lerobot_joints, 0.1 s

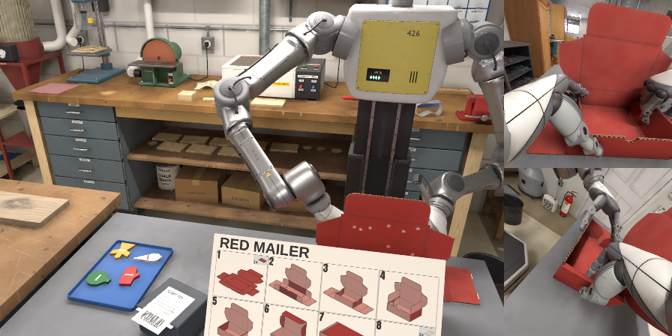R joints 54 45 -83 79 -72 39 116, 543 -95 882, 0 -4 -100, 1 100 -4, 10, tips 16 32 134, 17 68 134, 7 49 68, -11 46 61. L joints 2 29 -49 107 -29 -37 109, 523 71 900, 33 -63 -70, -93 -32 -16, 104, tips 9 9 133, 25 -111 135, 9 -113 135, -11 -113 131. Torso joints 880. Base. Camera 1480 -56 1568, -86 -26 -43, -28 96 -1
{"right_j1.pos": 54.0, "right_j2.pos": 44.8, "right_j3.pos": -82.9, "right_j4.pos": 79.2, "right_j5.pos": -72.5, "right_j6.pos": 38.7, "right_j7.pos": 115.8, "right_grip.pos": 9, "right_thumb_x.pos": 15.6, "right_thumb_y.pos": 32.5, "right_thumb_z.pos": 133.8, "right_index_x.pos": 16.8, "right_index_y.pos": 68.0, "right_index_z.pos": 134.4, "right_middle_x.pos": 6.8, "right_middle_y.pos": 48.7, "right_middle_z.pos": 68.3, "right_ring_x.pos": -10.7, "right_ring_y.pos": 46.0, "right_ring_z.pos": 61.1, "left_j1.pos": 1.5, "left_j2.pos": 28.5, "left_j3.pos": -49.1, "left_j4.pos": 106.8, "left_j5.pos": -28.8, "left_j6.pos": -37.4, "left_j7.pos": 108.8, "left_grip.pos": 100, "left_thumb_x.pos": 8.9, "left_thumb_y.pos": 9.4, "left_thumb_z.pos": 132.6, "left_index_x.pos": 25.1, "left_index_y.pos": -110.6, "left_index_z.pos": 135.5, "left_middle_x.pos": 9.2, "left_middle_y.pos": -112.9, "left_middle_z.pos": 135.0, "left_ring_x.pos": -11.3, "left_ring_y.pos": -113.4, "left_ring_z.pos": 131.1, "t1.pos": 880.4, "forward.pos": 0.0, "left.pos": 0.0, "turn_left.pos": 0.0}

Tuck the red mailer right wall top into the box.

{"right_j1.pos": 53.7, "right_j2.pos": 44.5, "right_j3.pos": -82.7, "right_j4.pos": 78.8, "right_j5.pos": -72.2, "right_j6.pos": 38.8, "right_j7.pos": 115.3, "right_grip.pos": 10, "right_thumb_x.pos": 14.6, "right_thumb_y.pos": 32.5, "right_thumb_z.pos": 133.3, "right_index_x.pos": 16.7, "right_index_y.pos": 70.0, "right_index_z.pos": 135.1, "right_middle_x.pos": 6.8, "right_middle_y.pos": 47.7, "right_middle_z.pos": 70.9, "right_ring_x.pos": -10.7, "right_ring_y.pos": 45.4, "right_ring_z.pos": 63.2, "left_j1.pos": 2.2, "left_j2.pos": 28.9, "left_j3.pos": -49.6, "left_j4.pos": 106.3, "left_j5.pos": -26.5, "left_j6.pos": -37.0, "left_j7.pos": 109.0, "left_grip.pos": 87, "left_thumb_x.pos": 9.8, "left_thumb_y.pos": 6.1, "left_thumb_z.pos": 133.5, "left_index_x.pos": 25.2, "left_index_y.pos": -111.8, "left_index_z.pos": 135.2, "left_middle_x.pos": -6.8, "left_middle_y.pos": -93.1, "left_middle_z.pos": 135.2, "left_ring_x.pos": -1.3, "left_ring_y.pos": -116.0, "left_ring_z.pos": 130.3, "t1.pos": 879.8, "forward.pos": 0.0, "left.pos": 0.0, "turn_left.pos": 0.0}
